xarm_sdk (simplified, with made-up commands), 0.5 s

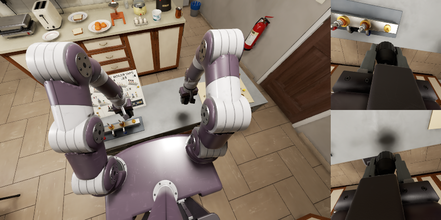R 371 -256 1048, 0 0 -100, 0 -100 0, 41. L 372 114 1048, 0 -1 -100, 0 -100 1, 42. Base. Camera 4 -16 1714, 45 -13 -89, -27 -96 0
right.set_servo_cartesian([371.3, -256.3, 1048.0, 179.8, 0.0, -0.2])
right.set_gripper_position(375)
left.set_servo_cartesian([372.3, 113.5, 1048.1, 179.6, 0.2, -0.1])
left.set_gripper_position(382)
base.move(0.0, 0.0, 0.0)

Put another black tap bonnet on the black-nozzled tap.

right.set_servo_cartesian([371.2, -256.1, 1048.2, 179.9, 0.0, -0.2])
right.set_gripper_position(343)
left.set_servo_cartesian([372.2, 113.7, 1048.2, 179.8, 0.2, -0.1])
left.set_gripper_position(351)
base.move(-2.1, 106.6, -0.1)
